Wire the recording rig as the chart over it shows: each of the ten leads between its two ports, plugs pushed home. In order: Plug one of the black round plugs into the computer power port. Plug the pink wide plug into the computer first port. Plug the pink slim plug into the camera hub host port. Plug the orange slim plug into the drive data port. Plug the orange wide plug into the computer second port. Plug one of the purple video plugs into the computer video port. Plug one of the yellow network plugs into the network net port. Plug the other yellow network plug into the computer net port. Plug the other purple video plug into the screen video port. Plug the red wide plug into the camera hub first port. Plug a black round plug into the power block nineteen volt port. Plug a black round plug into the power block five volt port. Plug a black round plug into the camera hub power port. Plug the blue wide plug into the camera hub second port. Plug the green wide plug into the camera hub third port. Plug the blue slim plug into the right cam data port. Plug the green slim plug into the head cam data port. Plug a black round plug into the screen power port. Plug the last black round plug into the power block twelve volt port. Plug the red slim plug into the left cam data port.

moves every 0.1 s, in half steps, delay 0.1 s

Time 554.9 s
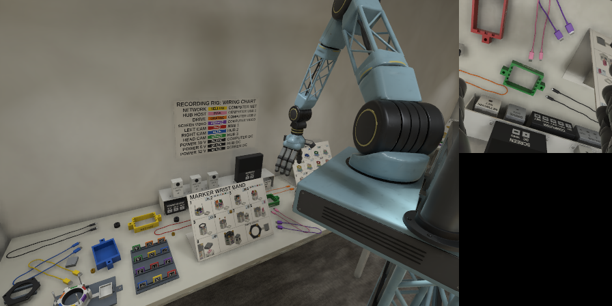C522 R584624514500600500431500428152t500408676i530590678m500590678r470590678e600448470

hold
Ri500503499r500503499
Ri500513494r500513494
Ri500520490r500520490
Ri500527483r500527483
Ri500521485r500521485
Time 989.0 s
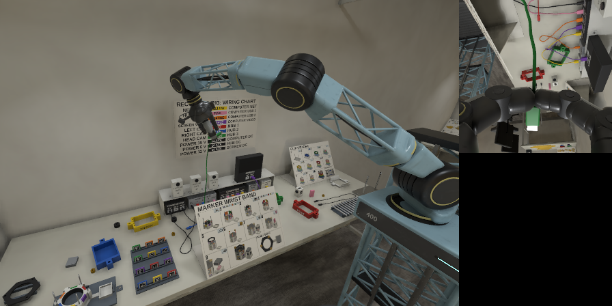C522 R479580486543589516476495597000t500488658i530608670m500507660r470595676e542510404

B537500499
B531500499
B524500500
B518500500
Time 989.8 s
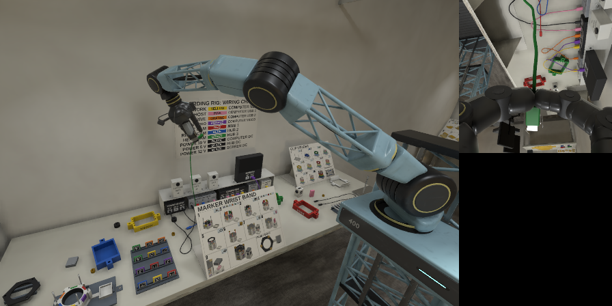C522 R462580479543589515476495597000t500488658i530608670m500507660r470595676e522510396

hold
R505524485500498500500
R516548475500496500500
R516558473
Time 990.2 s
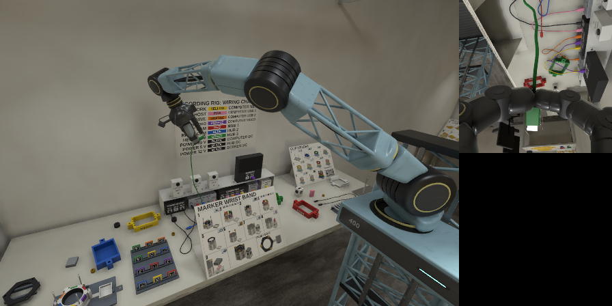C522 R463582478543589515476495597000t500488658i530608670m500507660r470595676e523510394

R510560480
R512564492500498502500
R521566498
R536566506
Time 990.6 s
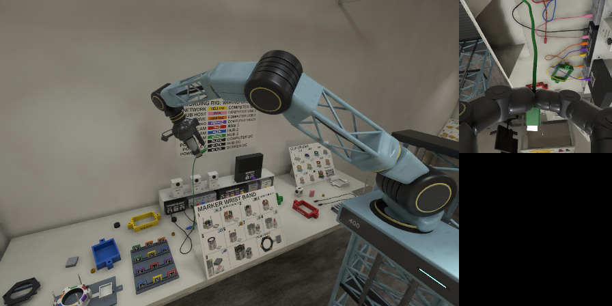C522 R467597474542589516474495596000t500488658i530608670m500507660r470595676e522510388

R548570512500500502500
R562574517499496506500
R572574519498490510500e514478484
R576572518497482512500e521466488
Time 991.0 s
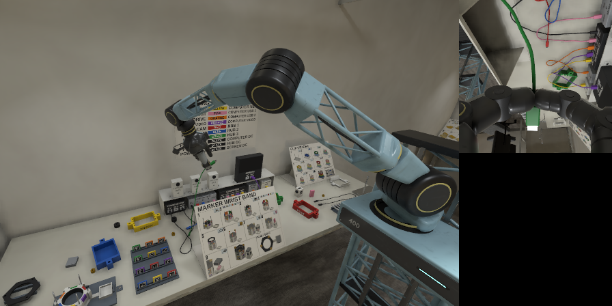C522 R478613477540590516472495596000t500488658i530608670m500507660r470595676e523509387

R576572518497470516500e531454500
R575568522494456517500
R573564524493446515500
R559556523491438512500
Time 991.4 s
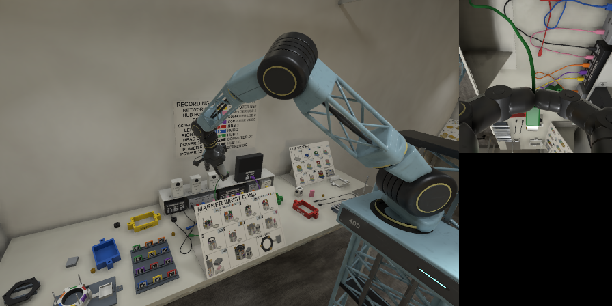C522 R494628481526594520449495586000t500488658i530608670m500507660r470595676e529500387

R546552522492432510500
R532540523492430509500
R520530521492432507500
R510524521494434507500
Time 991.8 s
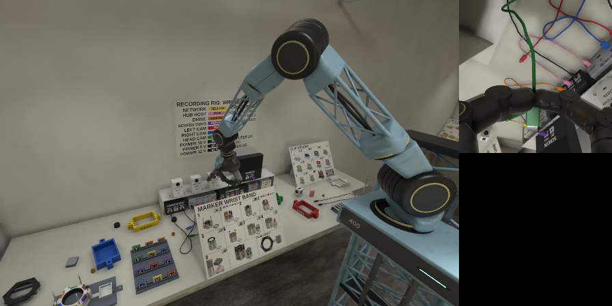C522 R502639486509597523414496551000t500488658i530608670m500507660r470595676e539490400

R504522519495434505500
R500520518493438503500
R498520518494440501500
R497524522496442501500
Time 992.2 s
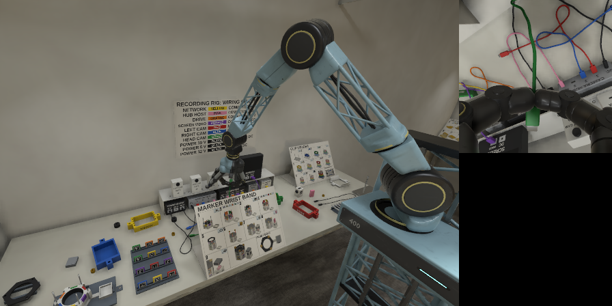C522 R503644490496598520400495506000t500488658i530608670m500507660r470595676e548485418

R500534529496446501500e531514586
R503542535494448501500e527526592
R498554547494456501500e520540596
R492562558496468501500e511556594
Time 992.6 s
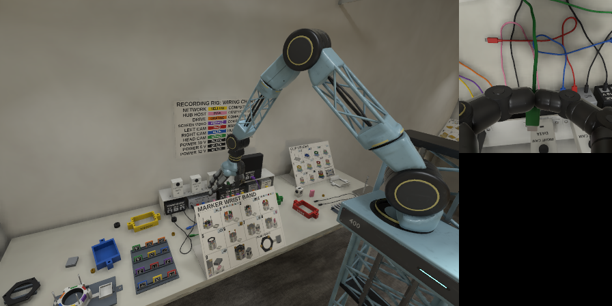C522 R502652497490599514406495466000t500488658i530608670m500507660r470595676e554488435

R479574561496480501500e495572589
R464580562494490501500e485586581
R452584553488496499500
R444586543484500499500
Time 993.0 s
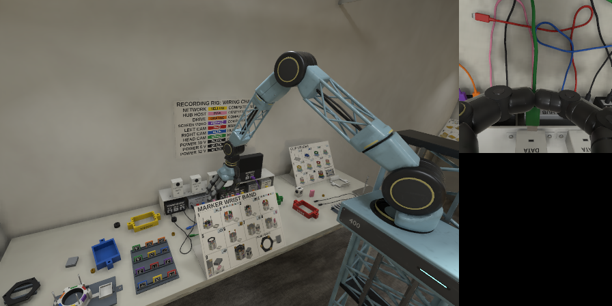C522 R497668509489599508412494454000t500488658i530608670m500507660r470595676e553503454

R441586535484500499500
R445584527484498497500
R455578519486498497500
R466572515490498500500
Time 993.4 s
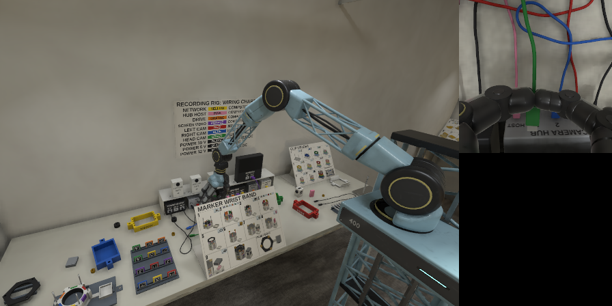C522 R485686516493600495412491453000t500488658i530608670m500507660r470595676e547527466

R481560510
R492546509
R497526505
hold
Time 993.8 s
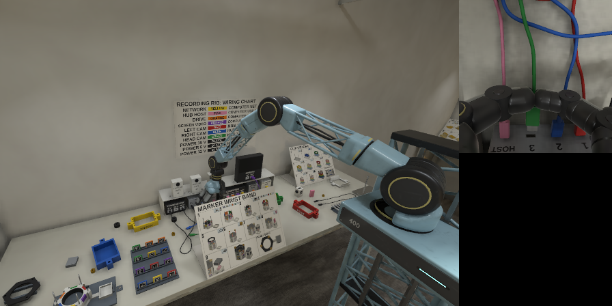C522 R481698518493599491412490453000t500488658i530608670m500507660r470595676e545543471

hold
hold
hold
hold
R500500498
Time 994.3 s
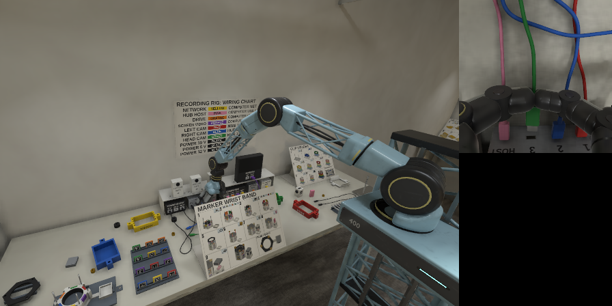C522 R481698518492599492412489453000t500488658i530608670m500507660r470595676e545544472

hold
hold
R494508507
R491514512t500507496m500489493
R491518514t500506496m500490494
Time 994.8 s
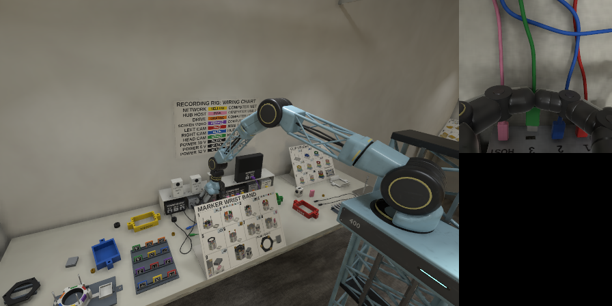C522 R480699519492599492412489453000t500488658i530608670m500507660r470595676e544545472

R492514519t500506497
Rm500491495
R495504515t500505497
Rm500492495
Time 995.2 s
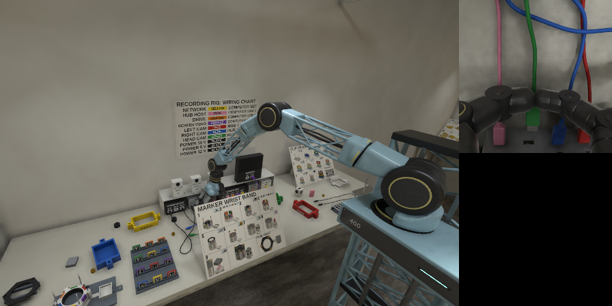C522 R480702520492599491415488449000t500488658i530608670m500508660r470597675e545549473

R495500513
R495500513500512498500
R492498517503518497500
R491498521503522495500
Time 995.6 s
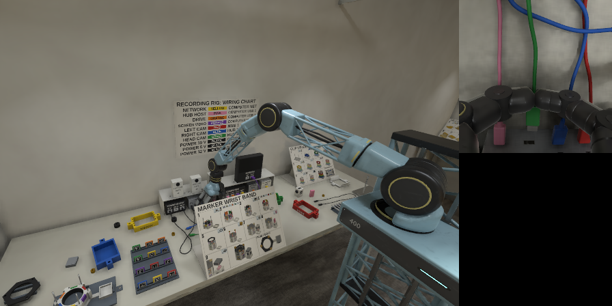C522 R480702520492599490415488449000t500488658i530608670m500508660r470598675e545550474

R490496518503522497500
R495498515m500492496
R497498514
R496498509
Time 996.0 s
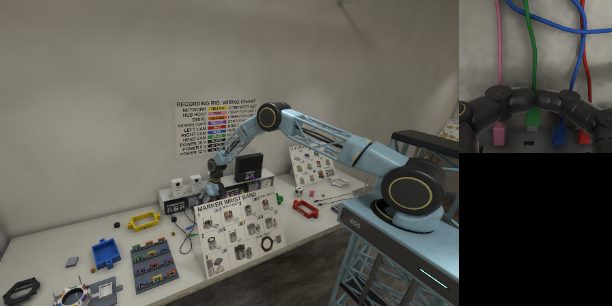C522 R480702520492599491414489450000t500488658i530608670m500507660r470598675e544549473

R496498509
R498498508
R496500507
R496500507
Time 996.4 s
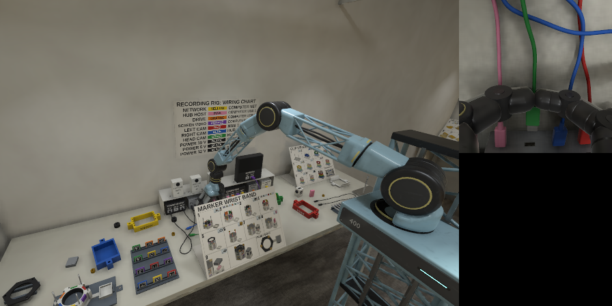C522 R480702519493599492413490452000t500488658i530608670m500507660r470598675e544548472

hold
hold
R498500508m500491495r500498501
R500500502t500508495m500488492
R502498500m500487492
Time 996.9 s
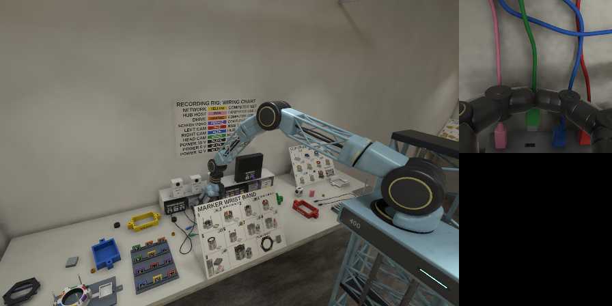C522 R480702518492599492412489453000t500488658i530608670m500507660r470598675e544548472

R498498510498510502500
R496498520496508507500r500497501
R495498523496506511500
R495496522495508513500
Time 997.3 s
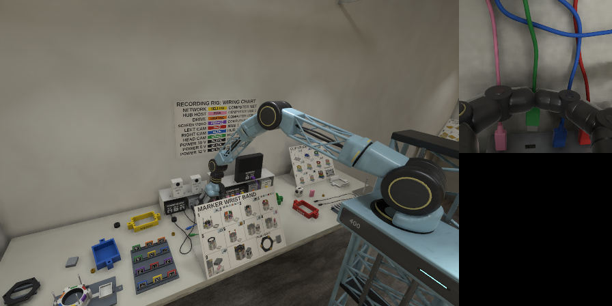C522 R480702518490599490412487454000t500488658i530608670m500507660r470596675e545548474

R499494514
R502494509499514504500
hold
R499498506
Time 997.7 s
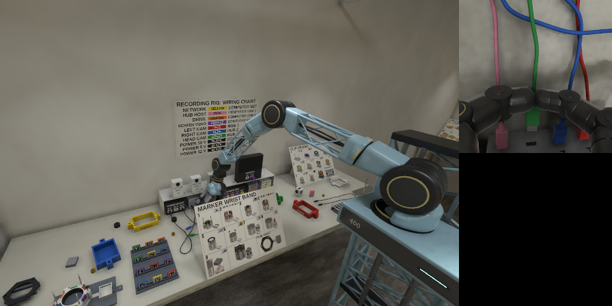C522 R480702519485598488414481453000t500488658i530608670m500507660r470596675e550548478

hold
R497498505
R499498504
hold
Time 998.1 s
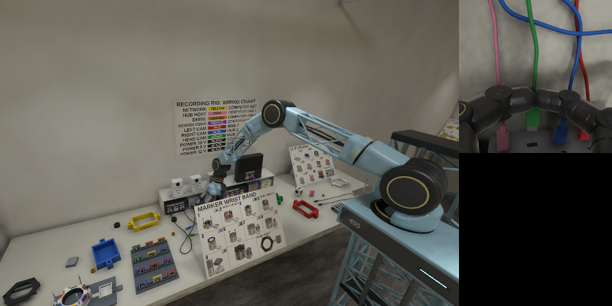C522 R480702519485598488413481454000t500488658i530608670m500507660r470596675e550548478

hold
hold
R499498504
R502498498
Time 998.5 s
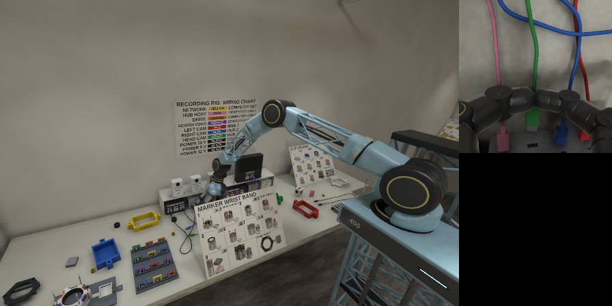C522 R480702519485598488413481455000t500488658i530608670m500507660r470596675e550547478

R496496507
R486496526
R486496528
R492498517
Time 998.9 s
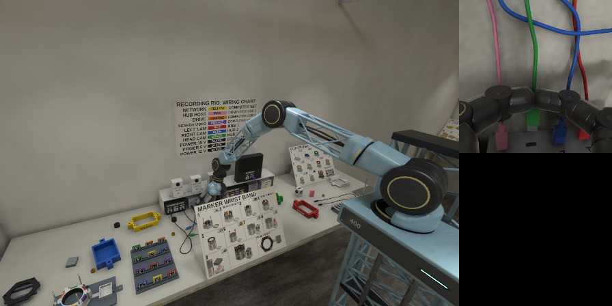C522 R480701519485598487414480453000t500488658i530608670m500507660r470594676e550548478

R496498509
R497498505
R497498505
R497498505
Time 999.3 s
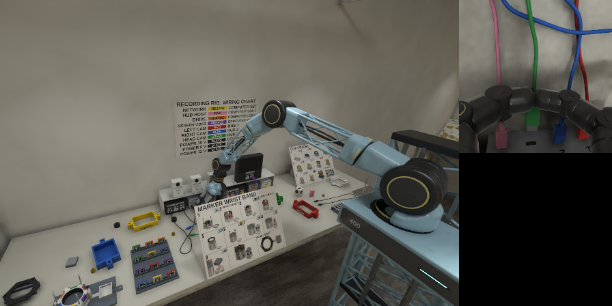C522 R480701519484598487414480453000t500488658i530608670m500507660r470594676e550548478

R497498503
R497498503500510500500
hold
hold
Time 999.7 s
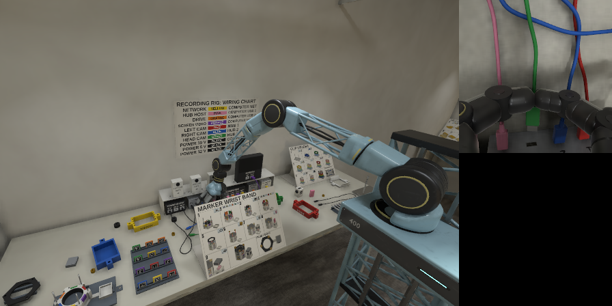C522 R480701519484598488413480455000t500488658i530608670m500507660r470595676e550547478

R497492503t500507496m500488493
R498486502m500490494
R498482502t500506496
R497480505t500506497m500491495r500501500
R496484507t500505498i500499500m500492496
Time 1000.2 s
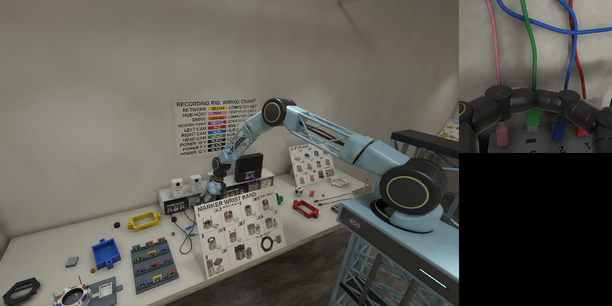C522 R480699519484598488412481456000t500488658i530608670m500507660r470594676e550545477

R495490513t500503498i500500499m500495497r500501500
R492496519i500503498r500504498
R491498521i500499500r500506497
R495498513t500503498i500498501r500508496
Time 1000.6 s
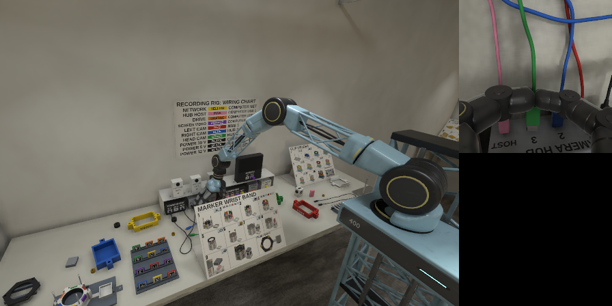C522 R479697521484598488412480458000t500488658i530607670m500507661r470595676e550546477

Ri500501499m500496498r500508496
R500500500i500501499r500507496
Ri500501499r500505497
hold
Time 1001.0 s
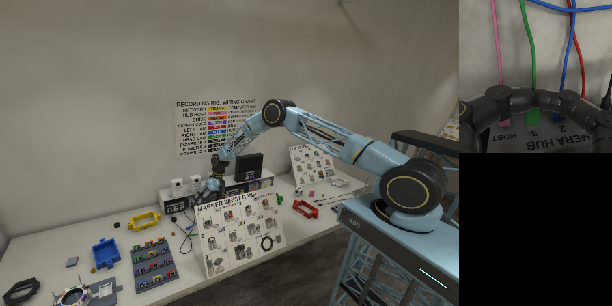C522 R478697523484598488412480458000t500488658i530608670m500507661r470604672e550547478

R500500502
R497500505i500501499r500502499
R496500507
hold
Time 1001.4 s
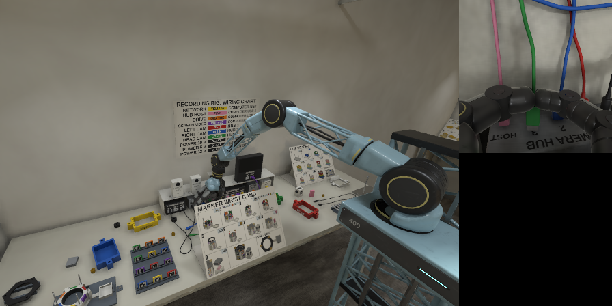C522 R478697524484598488412480458000t500488658i530608669m500507661r470608669e550547478

R499498504m500495497r500499500
Ri500498501r500497502
Rt500504498i500495503m500494497r500495503
R500498502i500494504m500493496r500493504
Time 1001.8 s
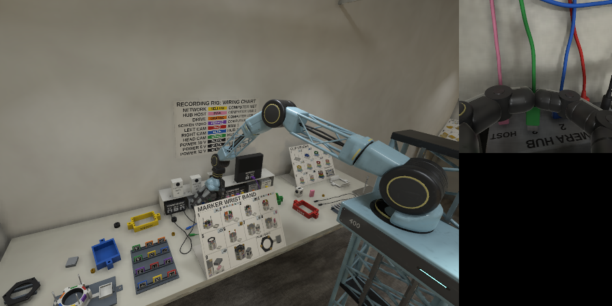C522 R477697524483598489412480458000t500488658i530607669m500507661r470607670e550547478

Rt500505497i500493504r500492504
Ri500492504m500492495r500493504
Ri500493503r500494503
hold
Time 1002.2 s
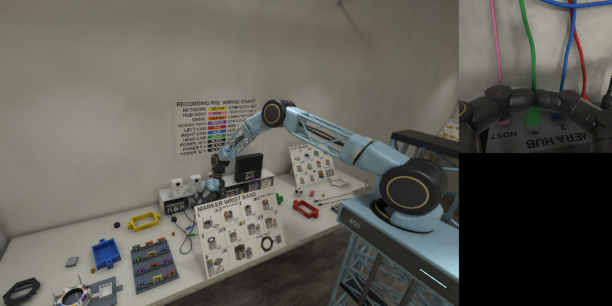C522 R477697524483598489412480458000t500488658i530600674m500507661r470600674e550547478

hold
R500494502
R500488502
R500484502i500499501r500498501
R500484502
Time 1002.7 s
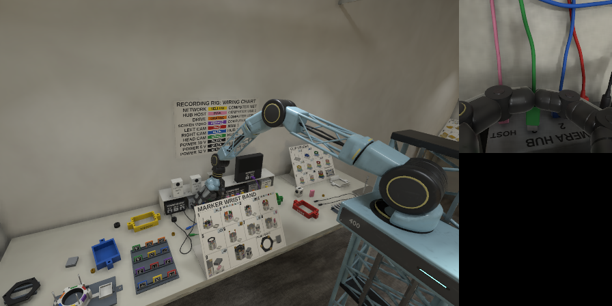C522 R477697524483598489412480458000t500488658i530596675m500507661r470596676e550547478

R500488502
R500492502
hold
hold
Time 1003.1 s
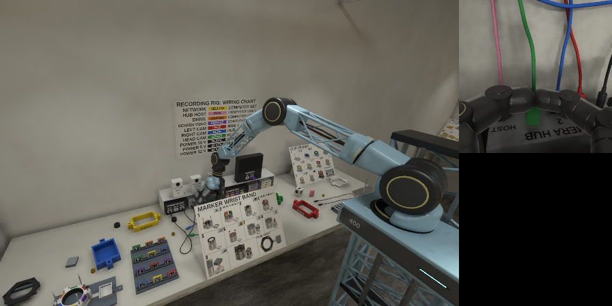C522 R477695524483598489412480458000t500488658i530595676m500507661r470595676e551545477

hold
R507496487506498501500
R516498471512498503500
R525508460514500501500
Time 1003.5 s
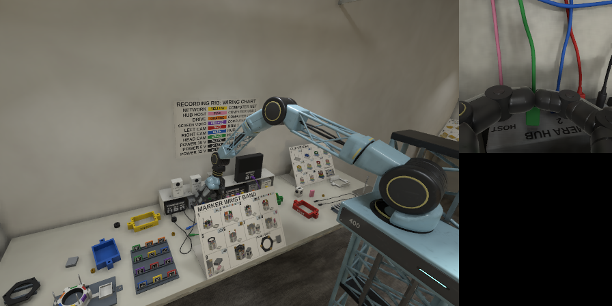C522 R478694523483598491412481457000t500488658i530595676m500507661r470594676e550543477

R527522461514500501500
R522532464512500503500m500493496
R518532471510500502500
R514532481
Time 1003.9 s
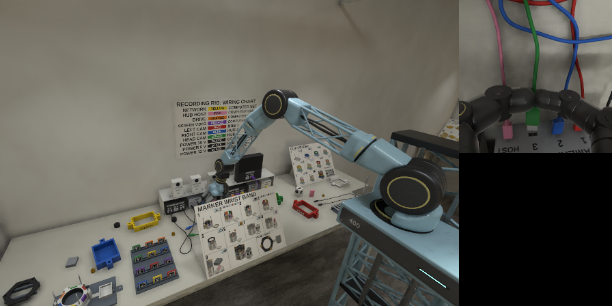C522 R482698516482598500412483455000t500488658i530595676m500507661r470594676e549537473

R506530489t500504497r500501500
R503518497t500501498i500507496m500498497r500508496
Rt500495499i500517491m500506499r500519490
Rt500491500i500522487m500511500r500523486
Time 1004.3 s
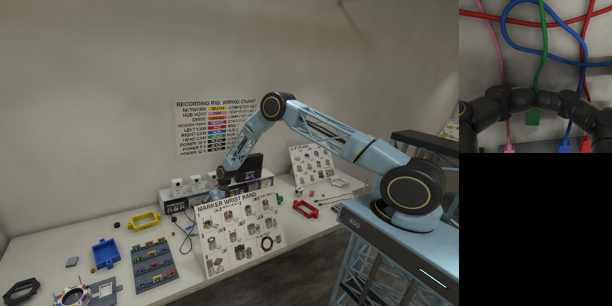C522 R485704513481598503412484455000t500488658i530596675m500507660r470597676e547539472

Rt500491500i500519487m500512500r500520486
Ri500514489m500508500r500512490
R500500500m500503500r500505495
Rr500504496
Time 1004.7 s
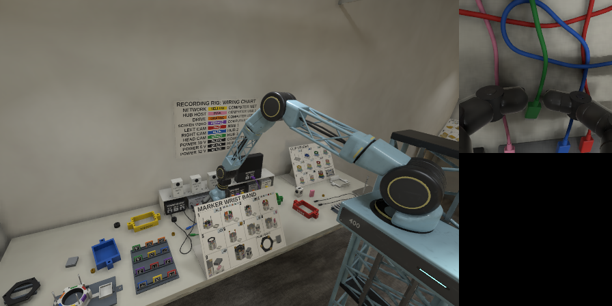C522 R485704513481598503412484455016t500479658i530620661m500519660r470621661e547539472

Rr500505496
Rr500505496
R500498500r500504496
R500486500r500501499
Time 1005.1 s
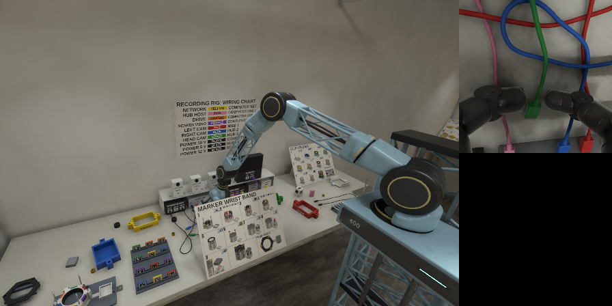C522 R485704513481598503412484455018t500478657i530624657m500520660r470624658e547539472

R500474500502498500500t500501500m500499500
R500462500503496503500t500502500i500499501m500497499r500501499
R500456502505494503500t500501500i500500499m500499500r500502498
R497450505509492504500i500499500m500499500
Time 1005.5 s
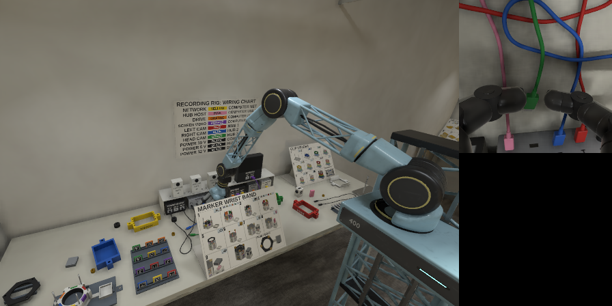C522 R485699513480598504413484453017t500479657i530624657m500519660r470623659e548535471

R496448507509490506500t500502499i500496503m500497498r500500499
R497464505507494504500t500499500i500501499m500500501r500503497
R502488502502498500500t500501500i500500501m500498500r500502498
Rt500503499i500496504m500496498r500499500
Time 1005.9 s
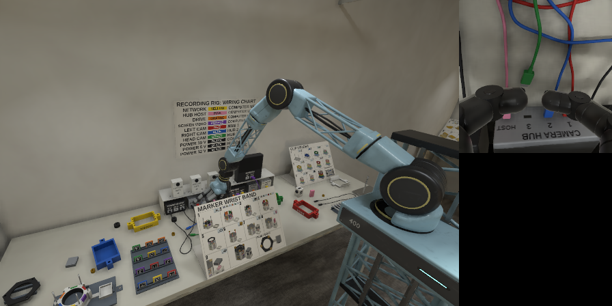C522 R484690515476597509416484448014t500480657i530622659m500517659r470619662e551526470

Rt500500501i500501499m500499500r500505496
R500502500500502500500t500500501m500502501r500508493
R499520496497512497500
R498540491495520495500r500504496
